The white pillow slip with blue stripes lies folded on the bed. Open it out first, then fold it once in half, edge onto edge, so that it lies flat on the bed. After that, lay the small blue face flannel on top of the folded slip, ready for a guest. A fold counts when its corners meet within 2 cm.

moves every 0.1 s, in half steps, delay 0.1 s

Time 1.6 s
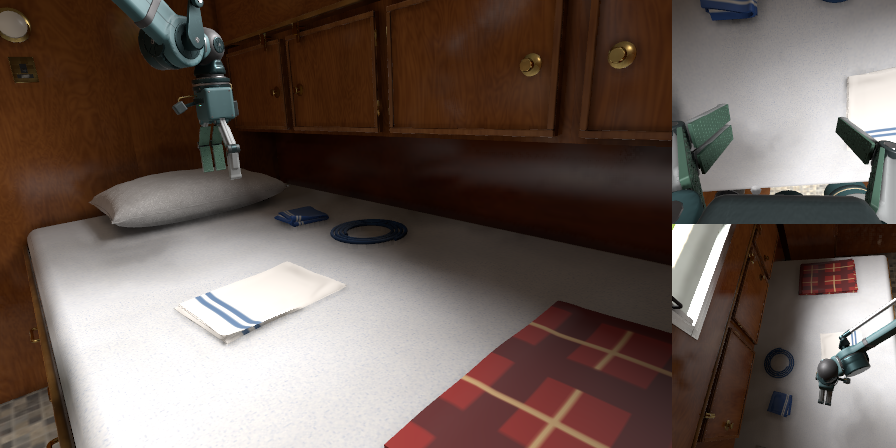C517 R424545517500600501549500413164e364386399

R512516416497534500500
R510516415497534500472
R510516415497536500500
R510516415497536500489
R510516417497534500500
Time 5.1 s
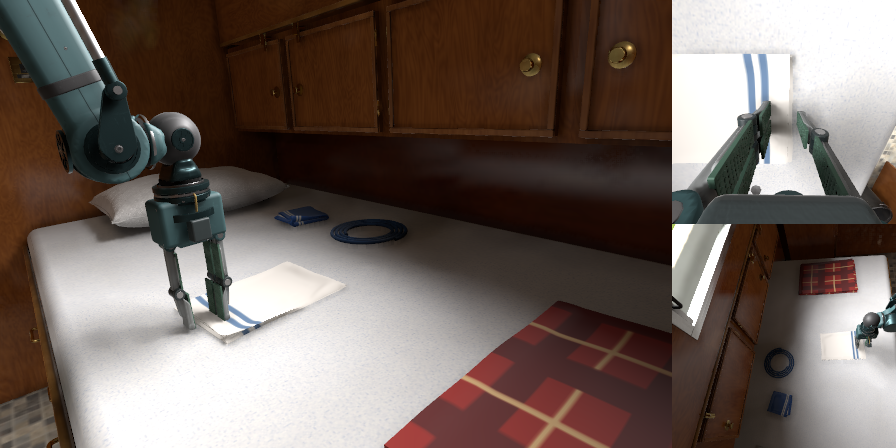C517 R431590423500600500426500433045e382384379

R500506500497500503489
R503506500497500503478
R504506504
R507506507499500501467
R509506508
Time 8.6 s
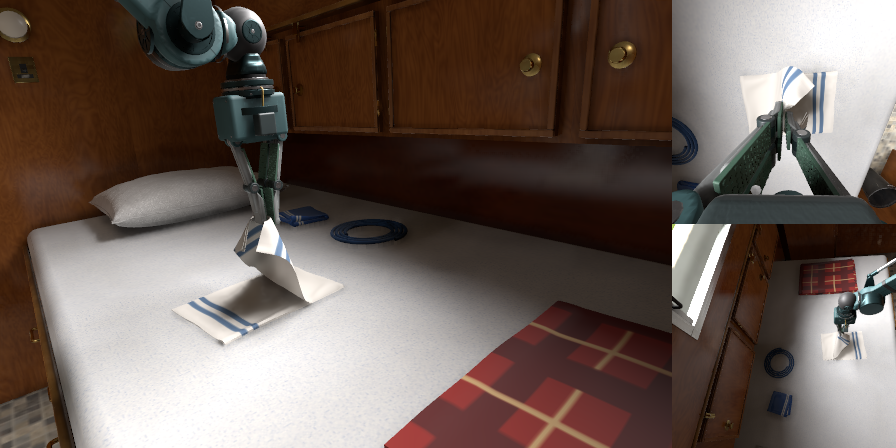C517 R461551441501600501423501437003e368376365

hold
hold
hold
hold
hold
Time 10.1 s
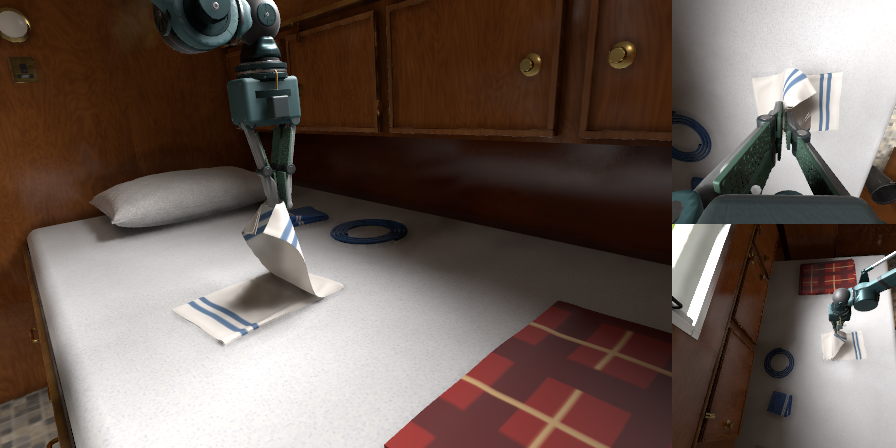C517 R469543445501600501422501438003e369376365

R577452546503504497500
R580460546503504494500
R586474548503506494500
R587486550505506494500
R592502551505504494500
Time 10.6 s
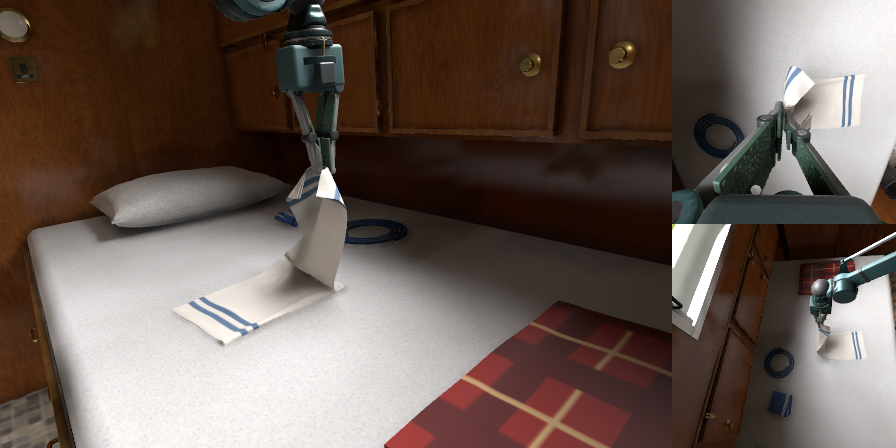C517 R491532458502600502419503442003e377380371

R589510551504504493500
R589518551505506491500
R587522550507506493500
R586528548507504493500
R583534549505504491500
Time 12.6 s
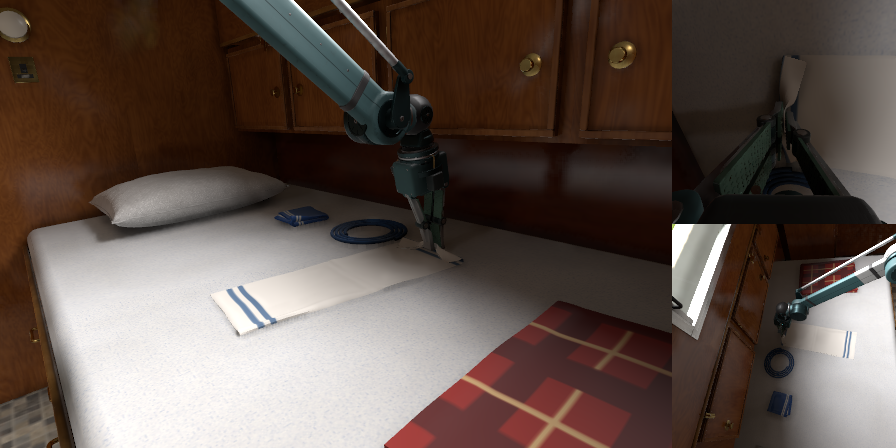C517 R549589491515598512414519452003e430429405

hold
hold
R500500500500500500527
hold
hold
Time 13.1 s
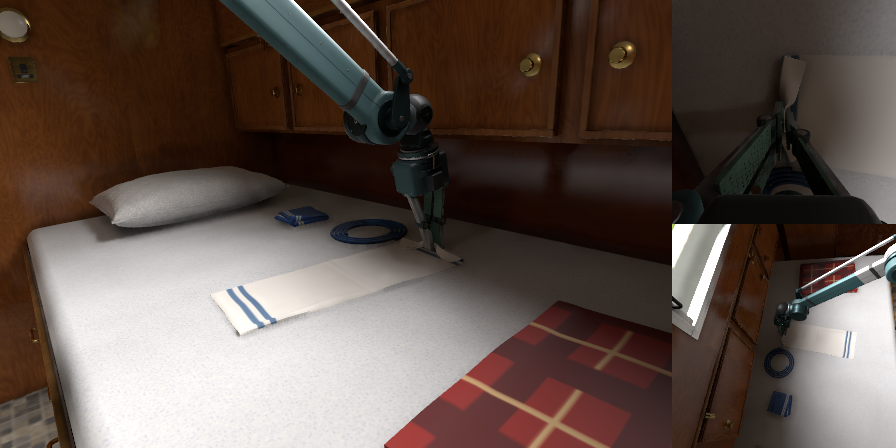C517 R549589491515598512414519452003e430429405

hold
hold
hold
hold
hold
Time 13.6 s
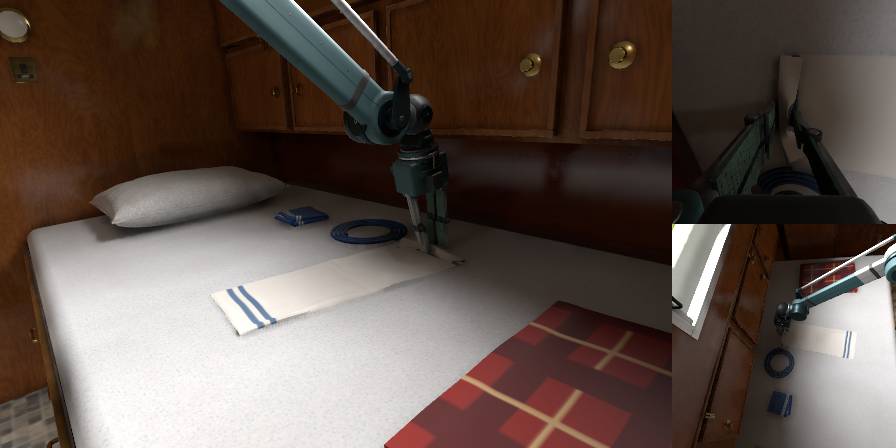C517 R549589491515598512414519452031e430429405

R507500504500500500515
R520502510
R532502518
R541498524
R536476520499494499500
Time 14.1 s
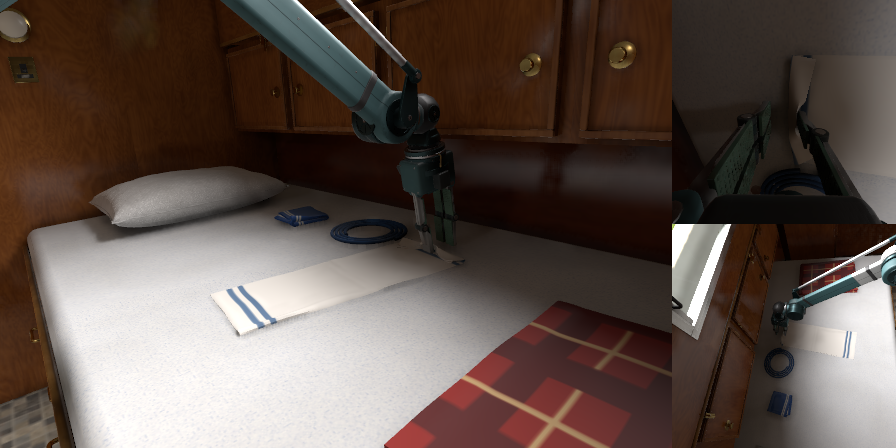C517 R555589494514598512414518452046e432433407

R522442512499482499500
R500430503499470499500
R481450497499466499500
R460470493497466497500
R439478487496466499500
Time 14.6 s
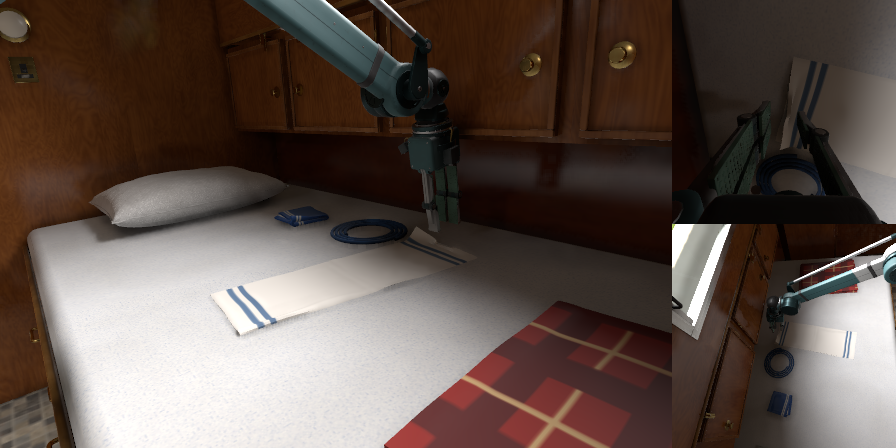C517 R556576496512599512428517433046e431431405

R419478482497466500500
R407482480496466502500
R401484478494470503500
R400488476494472503500
R400490476494472503500
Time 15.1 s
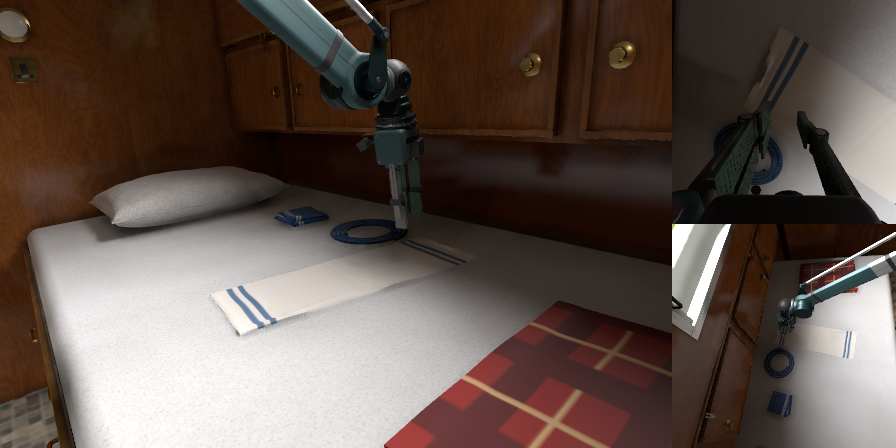C517 R532571491510599512452515414046e419415401

R398492478494474503500
R401494475495474506500
R401494475495474506500
R400496473493472505500
R401496469493472505500
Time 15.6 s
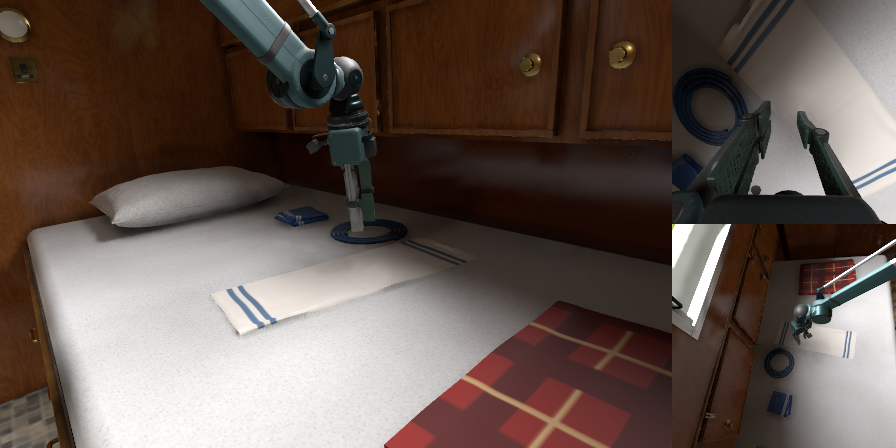C517 R504569484507599511476512404046e405402396

R404500469495470506500
R404500466495468506500
R402502462493466505500
R403502461493466505500
R406506460494466503497
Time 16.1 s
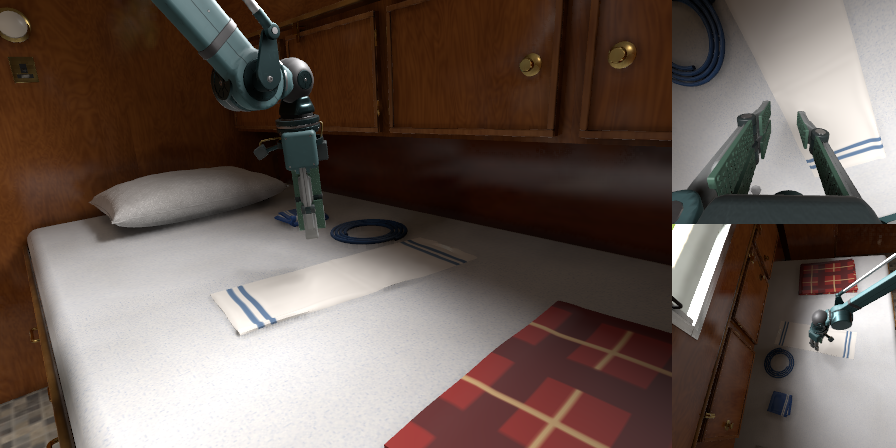C517 R477569475503600508506508401046e391392390

R408508459493466505500
R406510458493466505500
R407514456493466505500
R413514456493468505500
R425514461493472505500
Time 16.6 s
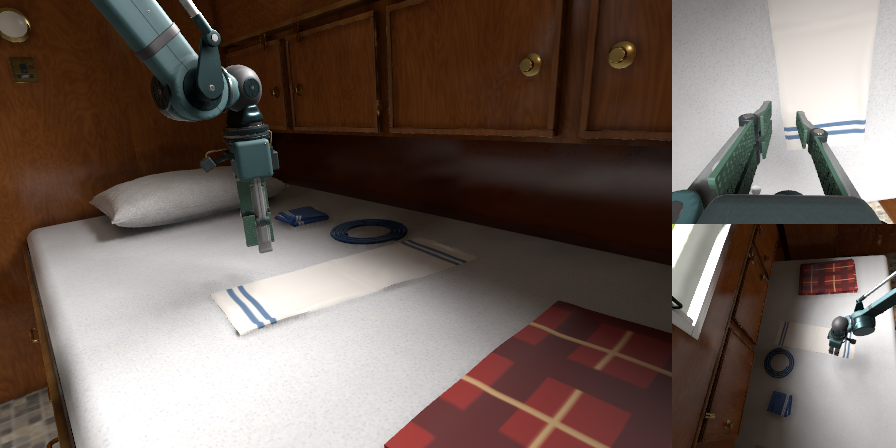C517 R451572463501600505538504408043e380385385

R445510471494480503500
R477504487
R496500499
R501500501499500504500
hold
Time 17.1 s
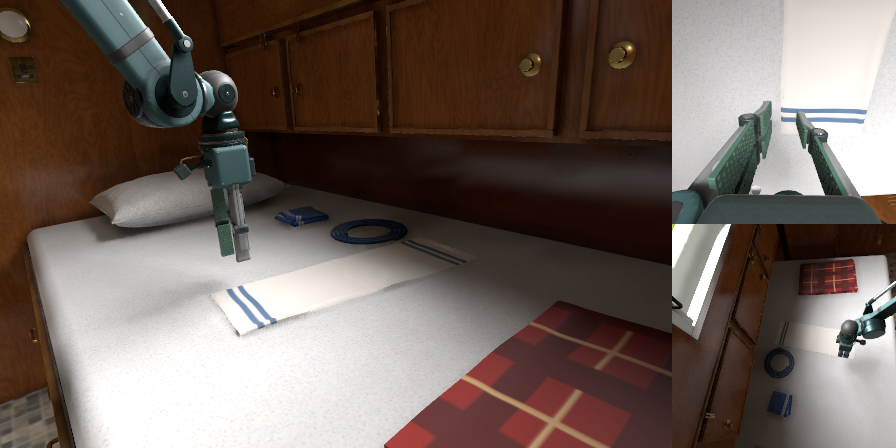C517 R442573459500600502549502413043e375383383

hold
R507540504
R513574506
R512574505
R503550500
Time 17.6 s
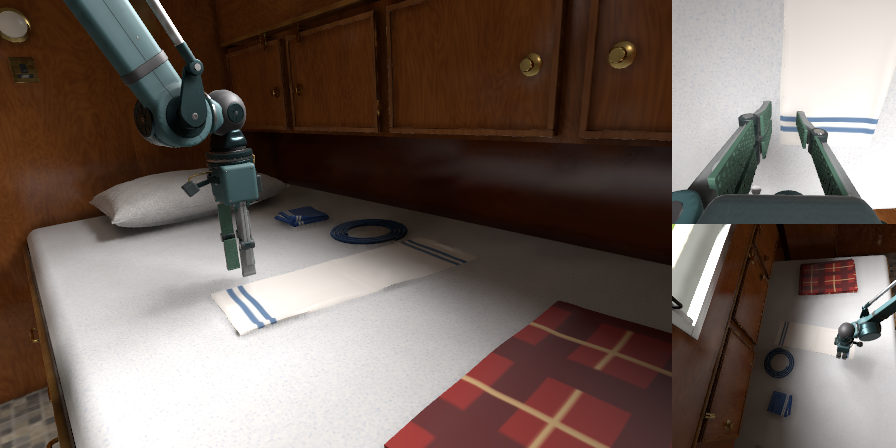C517 R444584459499600502549502413043e381387389

R501534501
R500522500
R499512499
hold
R500506500
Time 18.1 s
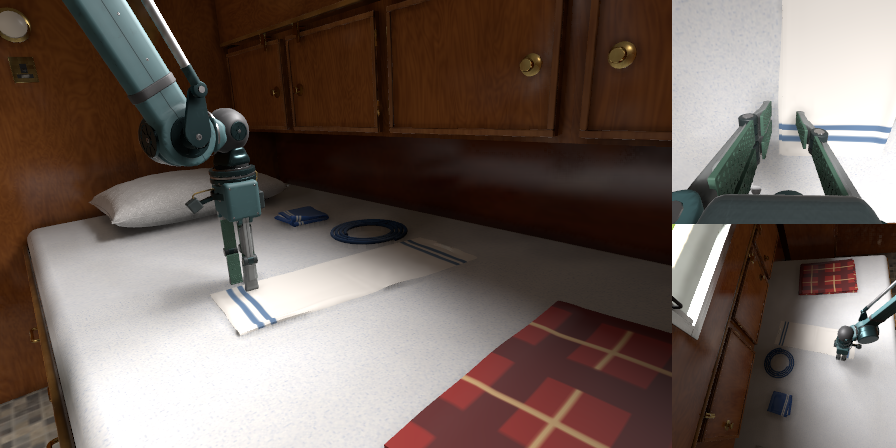C517 R444590459499600502549502413042e387392395

hold
R500506500501500501490
hold
hold
hold
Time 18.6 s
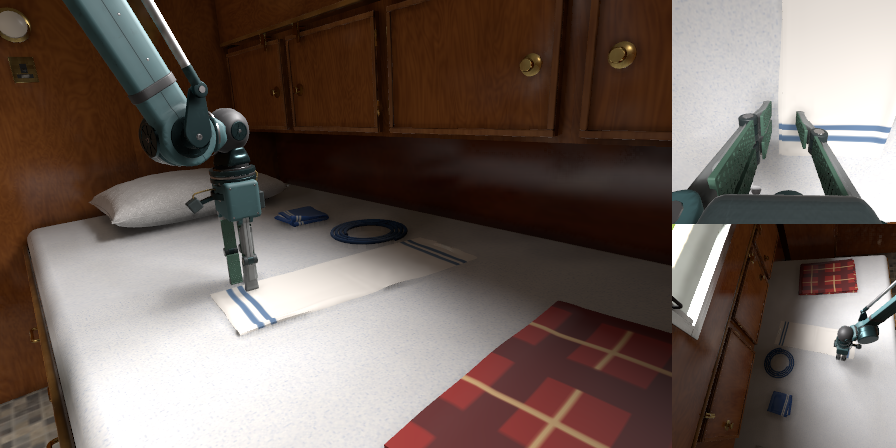C517 R444590459499600501549502413043e387392395

hold
hold
R500506500500500500489
R501506496
R504504493501500501489
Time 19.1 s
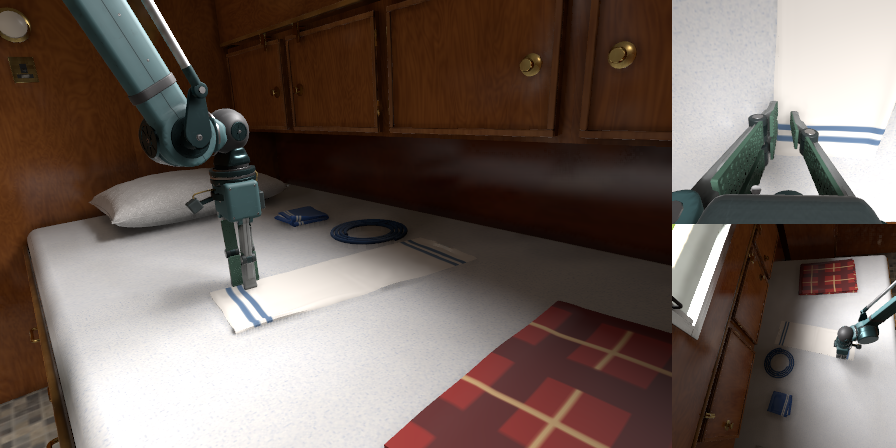C517 R444590459500600501549501413022e387392395

R507506490
R507506490501500501495
R507506490500500500495
R507504490
R508506488
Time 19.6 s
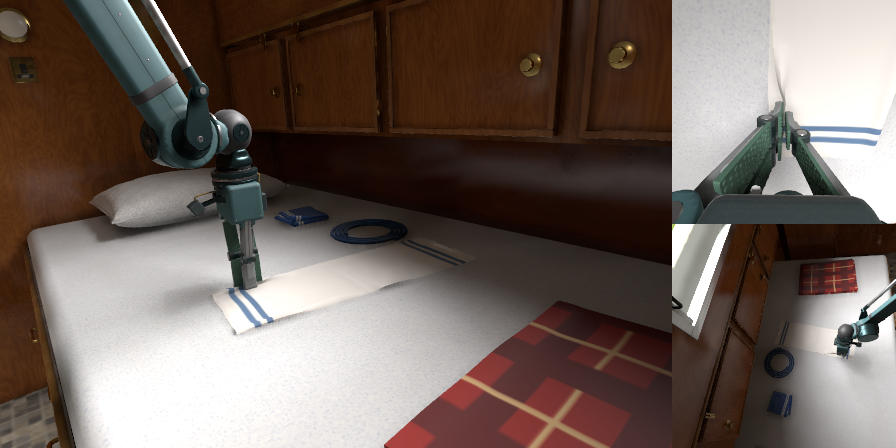C517 R445591457499600502549502413003e388392394

R507506490
R504506493
R503504494
R505494491
R508480485499500499500
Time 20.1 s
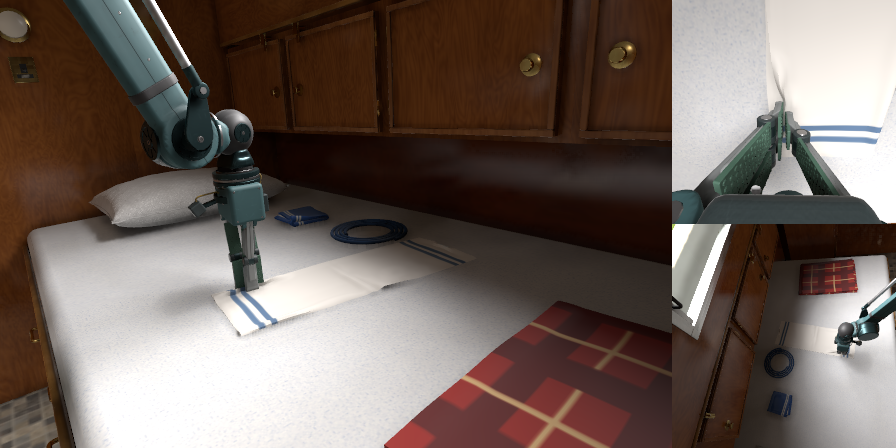C517 R447591454499600502549502413003e388392393

R513460477
R518444468497500497500
R524434459
R525430455
R525428452
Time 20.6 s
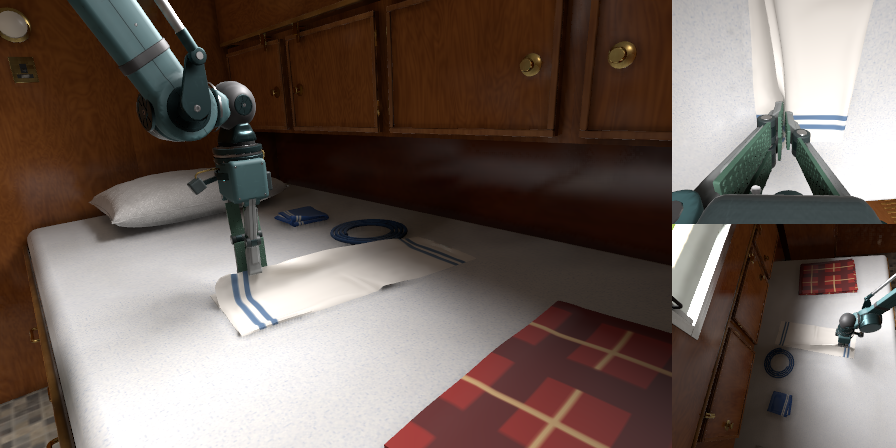C517 R452577446500600500549500413003e382385383

R523434456
R516460471
hold
hold
hold
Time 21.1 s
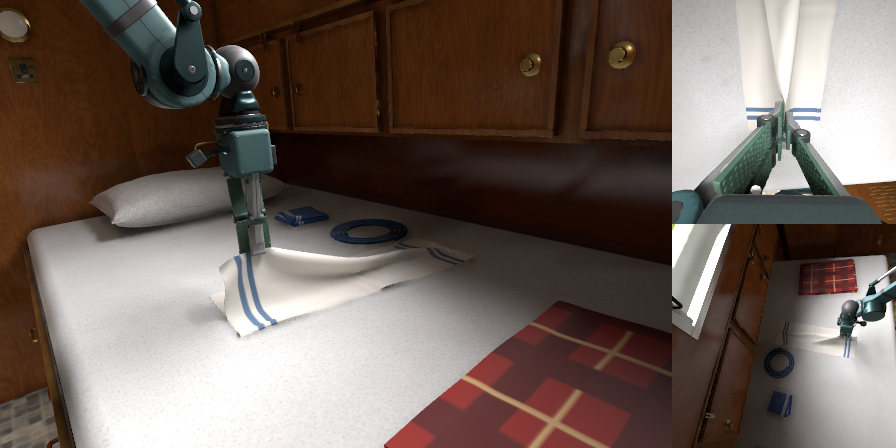C517 R456566438500600500549500413003e375379371

hold
hold
hold
hold
hold
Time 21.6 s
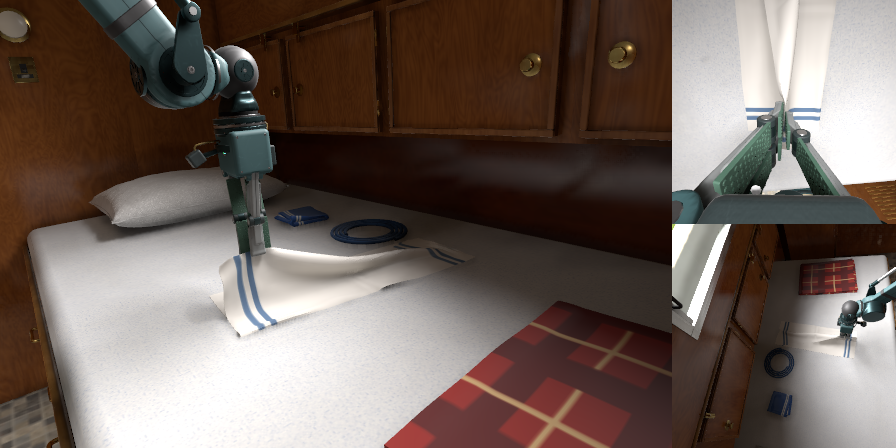C517 R455566439500600500549500413003e375379371

hold
hold
hold
hold
hold
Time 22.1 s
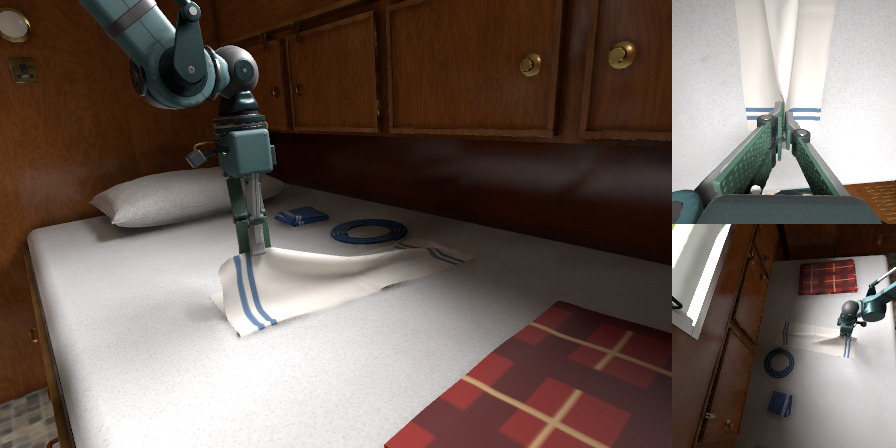C517 R455566439500600500549500413003e375379371

hold
hold
R514472472
R531446445
R538444429
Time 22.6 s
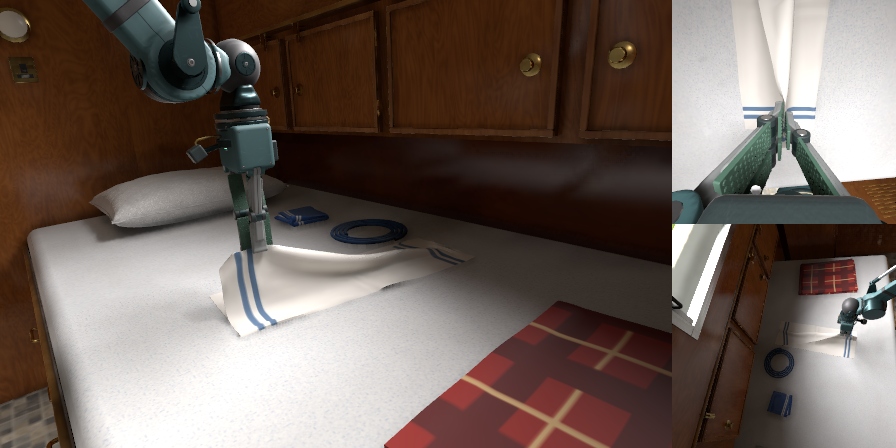C517 R458561434500600500549500413003e373378369

R542458427500502500500
R544472419
R547490416
R548506414
R547516416
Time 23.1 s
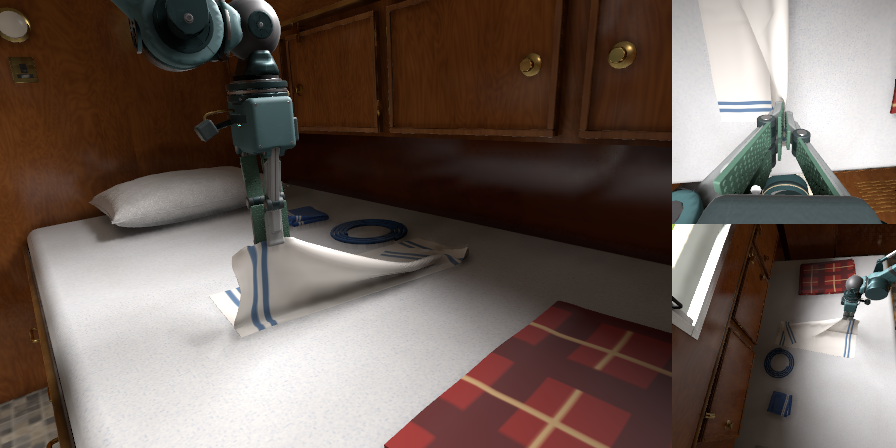C517 R469554413499600502549502413003e369374357

R547524419
R545530422
R543544426
R537558433
R531572445
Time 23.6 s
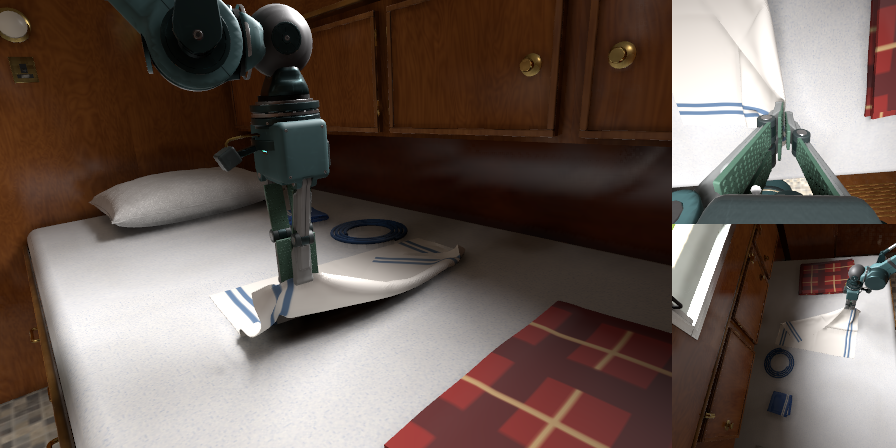C517 R481563391499600502549502413003e379377353

R525578455
R523582466
R514578475
R509562484
R505544491
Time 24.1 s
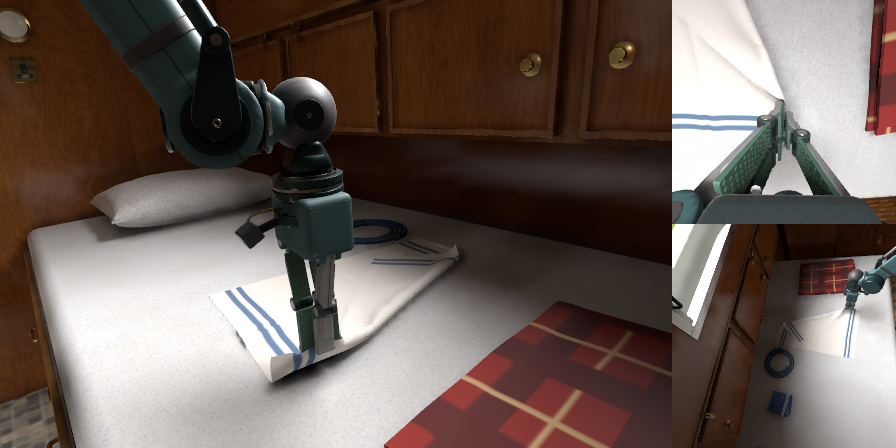C517 R487584381500600501549501413003e400386356

R501522499
R500506500
hold
hold
hold
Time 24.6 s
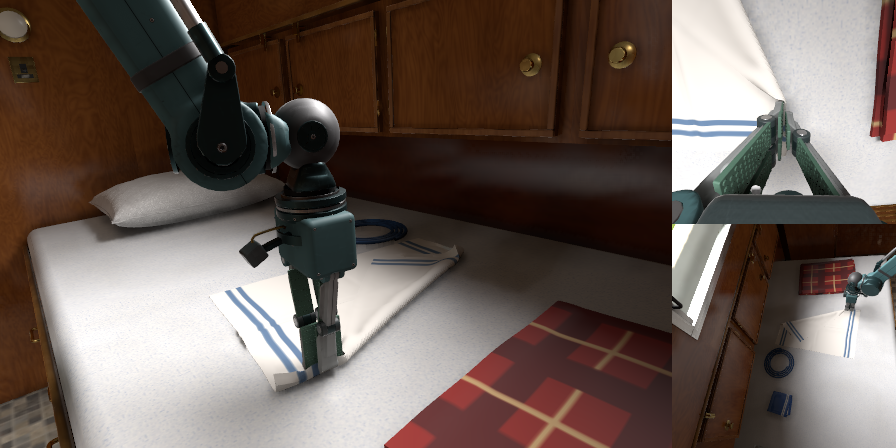C517 R487588381500600500549500413003e406390357

hold
R500500500500502500527
hold
hold
hold
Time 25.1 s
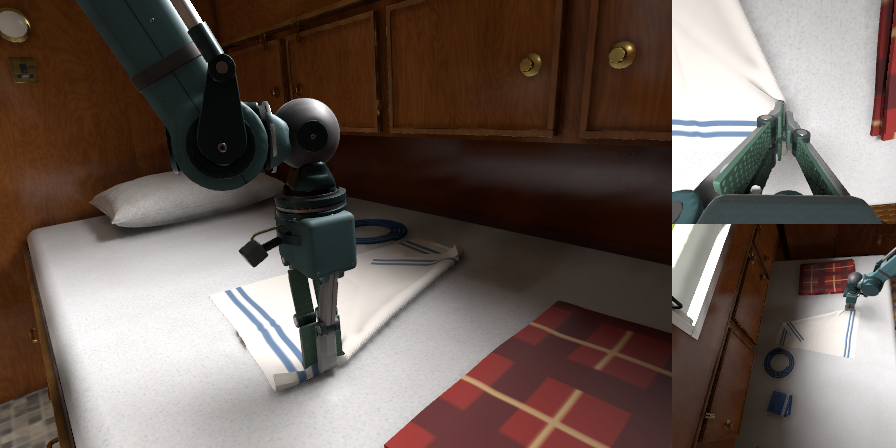C517 R487589381500600500548500412003e406390357

hold
hold
R503500494500500500515
R511502483
R517502469
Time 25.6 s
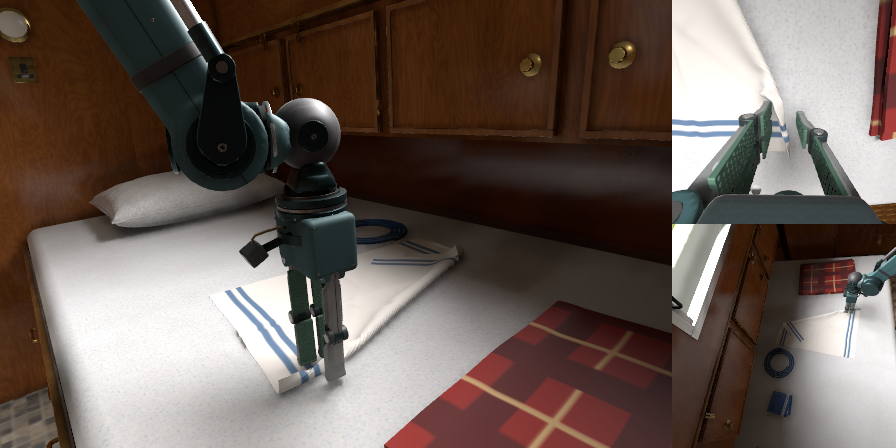C517 R488589380500600500548500412045e406390357

R522500461
R522480461500496500500
R513442477500486500500
R506418503499478499500
R507422539499474499500
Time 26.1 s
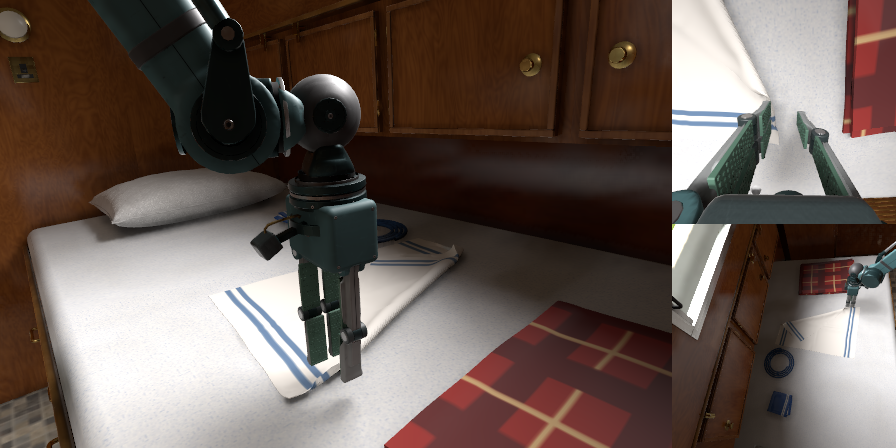C517 R492580372499600501554501416045e404387351

R513438569499474499500
R515452584499478499500
R517464594501482499500
R516474598501482499500
R516482598503480500500
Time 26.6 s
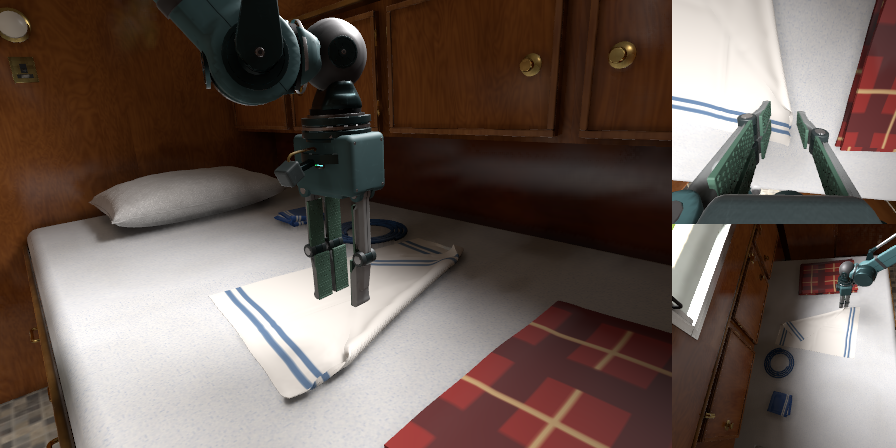C517 R496566392499600499570500429045e393383356

R516490601503478500500
R515496603504478498500
R510498604504478498500
R510500601504476498500
R510502604503476500500
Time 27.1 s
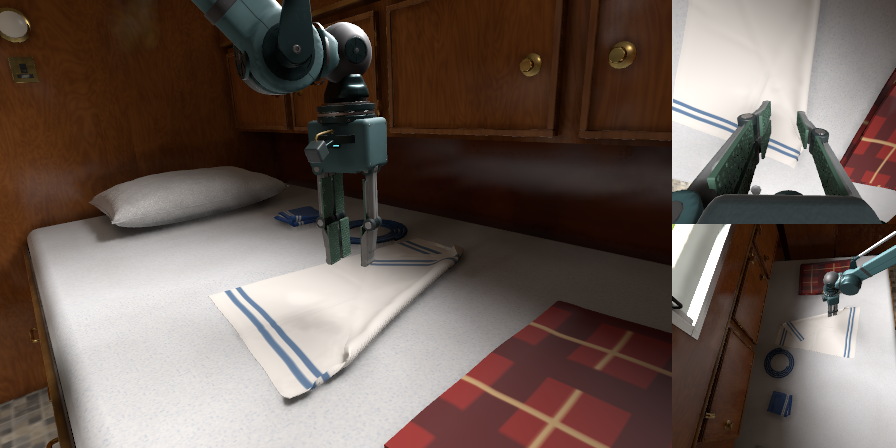C517 R501563419499600499583500445045e396386366

R509504603504476501500
R506506603506476500500
R505506602504478498500
R505508602503478500500
R505510605504478501500
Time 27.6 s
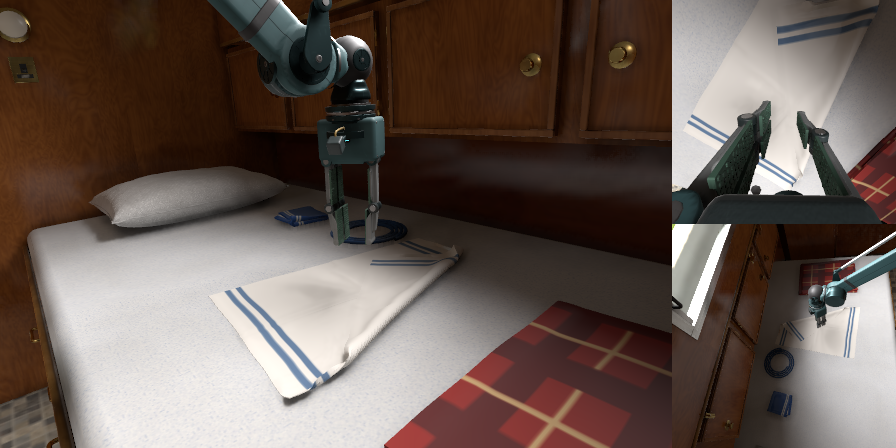C517 R503565447498600499594501465045e401392379

R503512603504478501500
R502514599504478498500
R500514589504480498500
R500510568503486500500
R500506535
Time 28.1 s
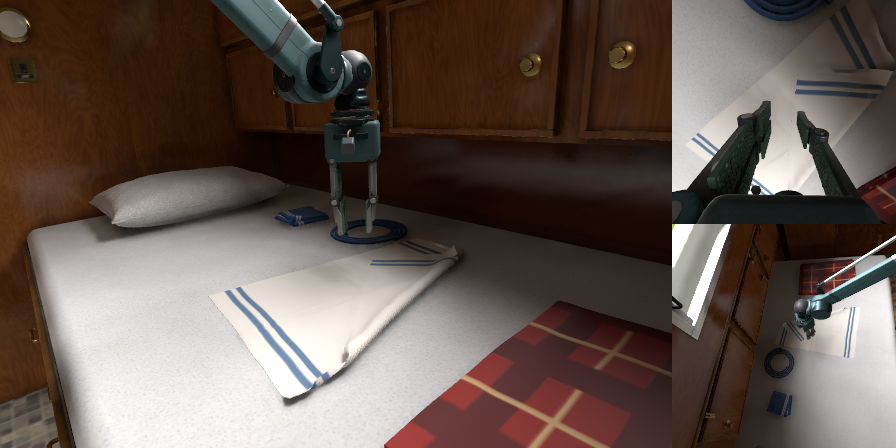C517 R504568473498600499599502484045e406401393

R499502510504498498500
hold
hold
R521532498500506500500
R541564497500512500500
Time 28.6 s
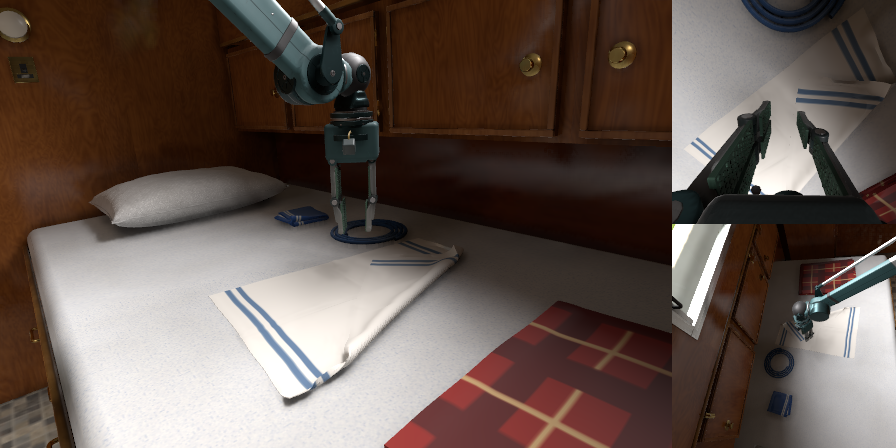C517 R505569475498600500599502485045e406402395

R540578498501514501500
R522568496500512500500
R513556498500508500500
R503540500
R500528500
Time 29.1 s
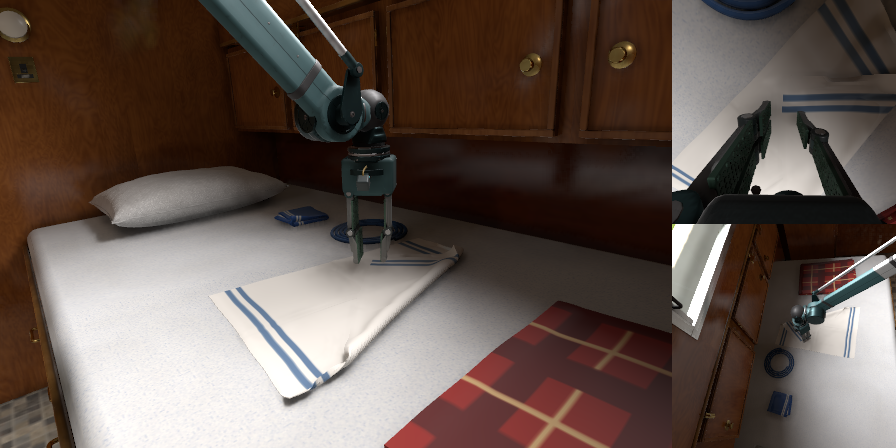C517 R512587474497600501597503475045e417413400

R499520501
R500510500
hold
R500506500500500500500
hold
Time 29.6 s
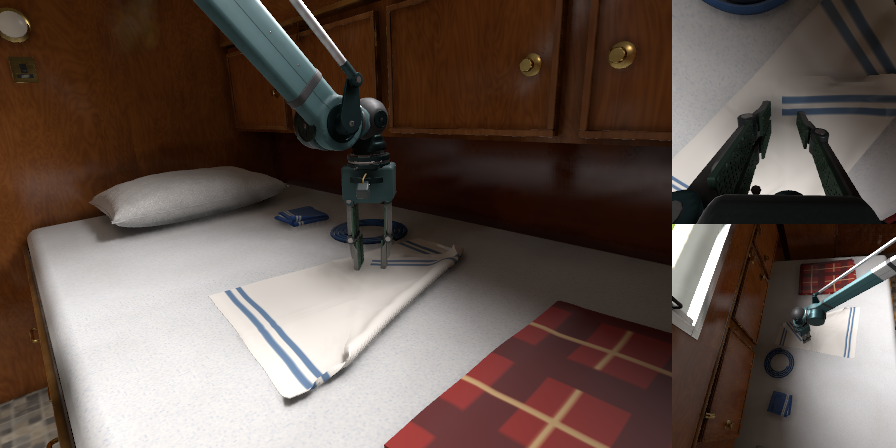C517 R512590474498600501597502475045e419415402

R500506500500500500488
hold
R500506500500500503477
R504506498
R510506498501500501466
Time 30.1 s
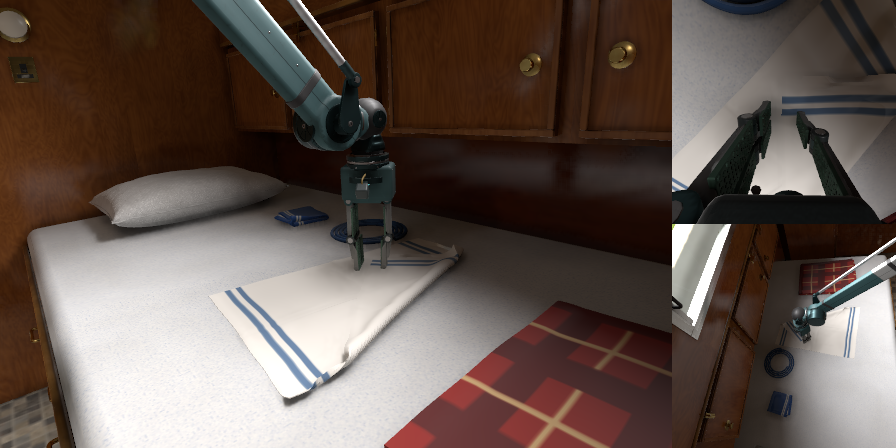C517 R512590474499600500597501475044e418415402

R511506497
R511506497499500501479
R513504498
R513504498
R513504498
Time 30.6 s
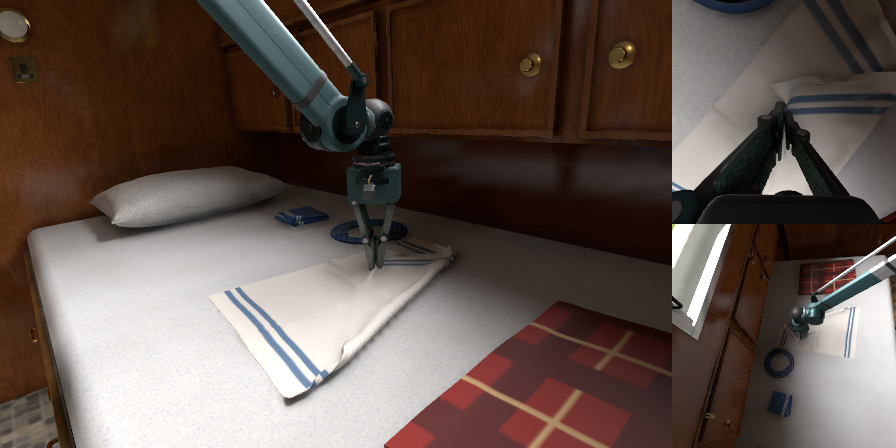C517 R515591474498600500597502475002e420417402

R513506498
R508506497
R506504497
R508494494501504499500
R514482491500506497500
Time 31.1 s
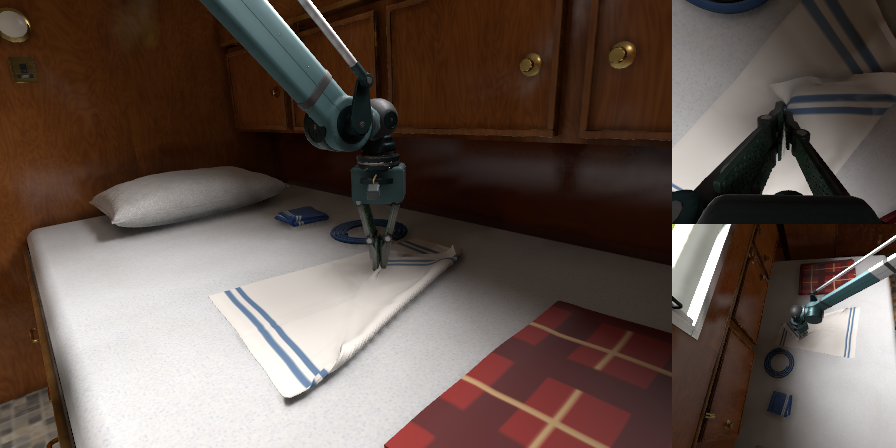C517 R517591473498600500597502475002e421417401

R519466485500508497500
R525454482500510497500
R532442477500512497500
R536438476499514499500
R540436474500514500500
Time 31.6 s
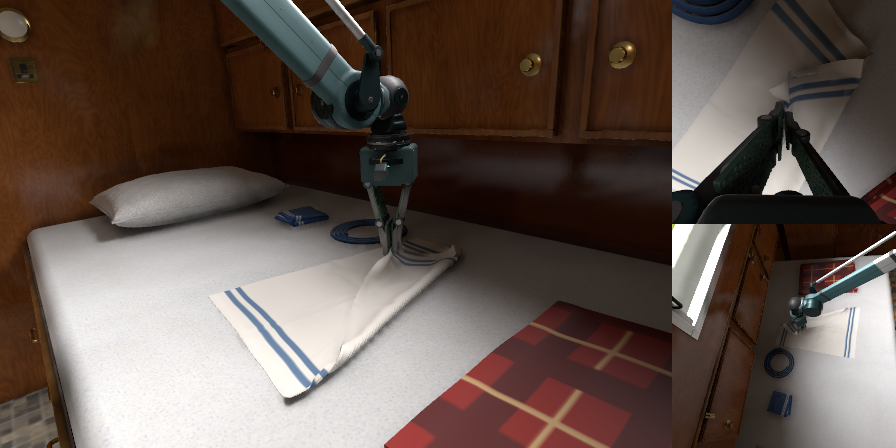C517 R524579468500600500594500465002e419413396

R538440473501514499500
R523464483
R507490495500504497500
hold
hold
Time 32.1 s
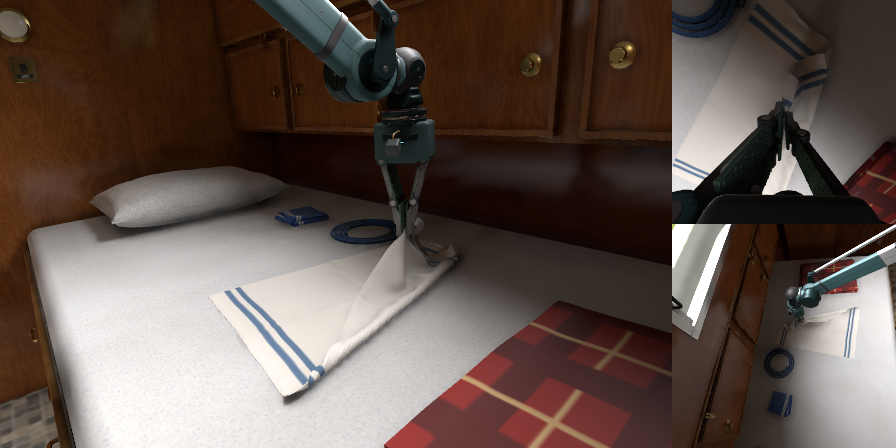C517 R530569464500600500591500458002e418409391

R500500500
hold
hold
hold
hold
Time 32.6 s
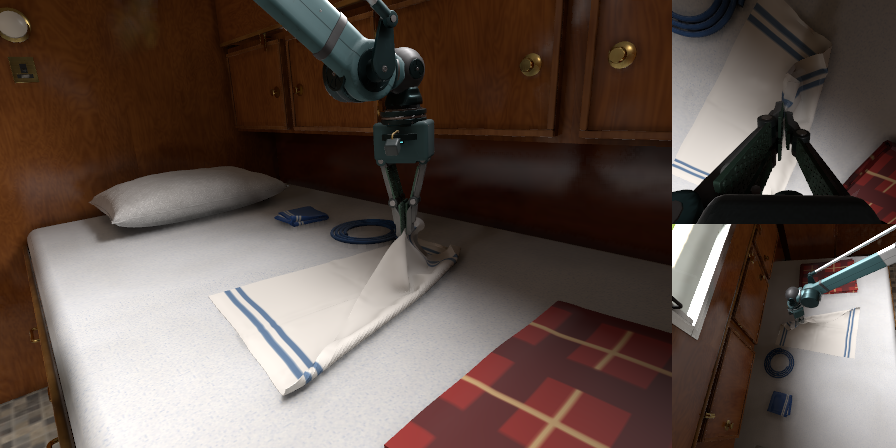C517 R530569464501600500591500458002e418409391

hold
R526474483500510500500
R552448464501520499500
R569446452503526500500
R571462451503528497500
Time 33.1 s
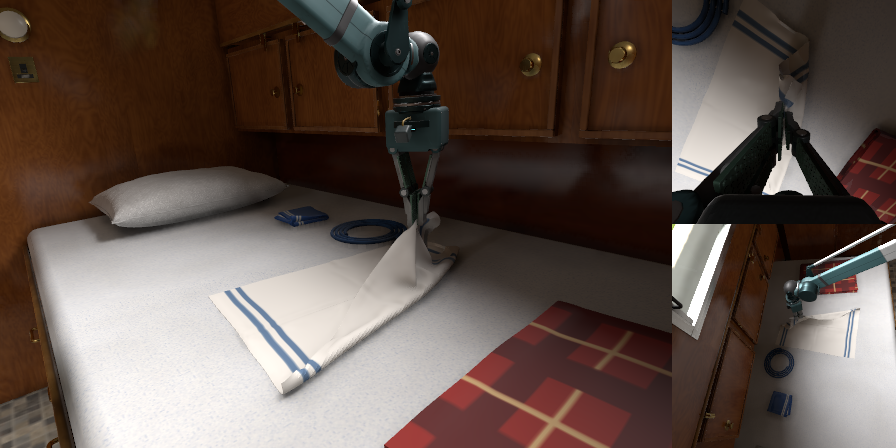C517 R538561459500600501586500449002e419408388

R575482447501528496500
R578498444503530494500
R580514445503530494500
R578522447503528494500
R574536448503528494500
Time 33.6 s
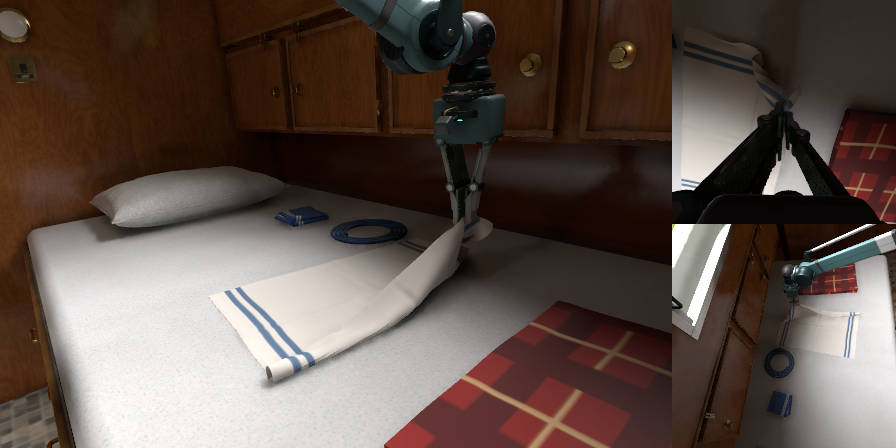C517 R559559444502600503569501428002e427412382

R569548452503526494500
R559562459503522494500
R548574468504520496500
R536580476503514497500
R525578482500510497500
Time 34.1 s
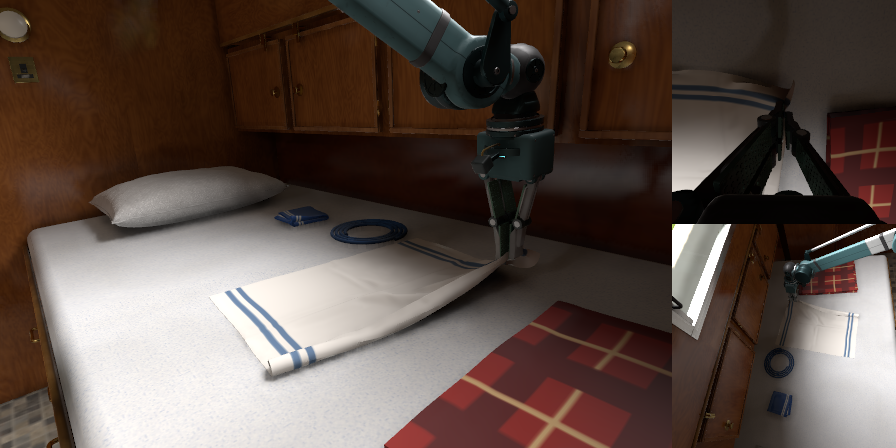C517 R575576433505600505552502414002e440424378

R514562491500506497500
R507544495500504497500
R503522497
hold
R500500500
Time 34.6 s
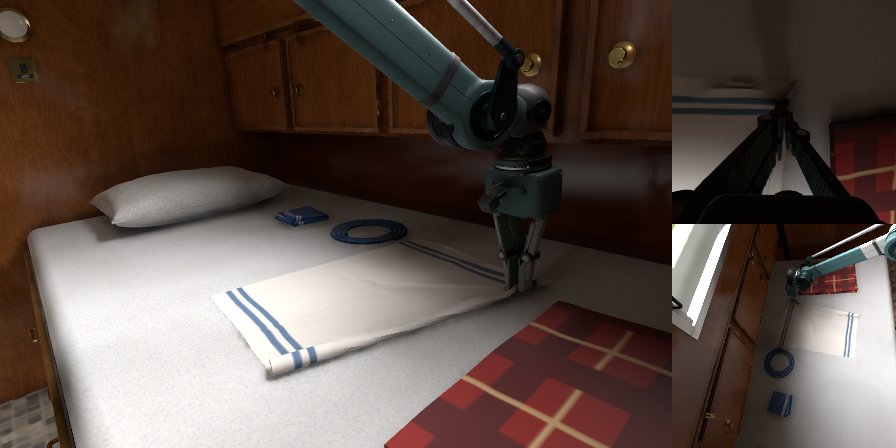C517 R578589430507600505548501412002e446431379

hold
R501500501500500500528
hold
R500500500
hold
